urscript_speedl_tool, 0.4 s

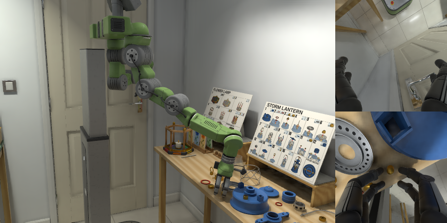R 249 611 1183, -17 98 3, -21 0 -98, 31, tips 18 -23 146, 18 24 146, -18 22 146, -18 -23 146. L -152 336 2197, 0 100 0, -99 0 14, 126, tips 18 96 131, 18 -96 133, -18 -97 133, -18 96 132. Base. Camera 1431, 0 20 98, 100 -2 0

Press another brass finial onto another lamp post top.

speedl(in_tool([0.000, 0.000, 0.000, 0.00, 0.00, 0.00]), a=5) # right
rq_move(207) # right
set_thumb([0.000, 0.010, 0.000]) # right
set_index([0.000, -0.009, 0.000]) # right
set_middle([0.000, -0.010, 0.000]) # right
set_ring([0.000, 0.010, 0.000]) # right
speedl(in_tool([0.000, 0.000, 0.000, 0.00, 0.00, 0.00]), a=5) # left
rq_move(0) # left
set_thumb([0.000, 0.000, 0.000]) # left
set_index([0.000, 0.000, 0.000]) # left
set_middle([0.000, 0.000, 0.000]) # left
set_ring([0.000, 0.000, 0.000]) # left
set_base([0.000, 0.000, 0.000])
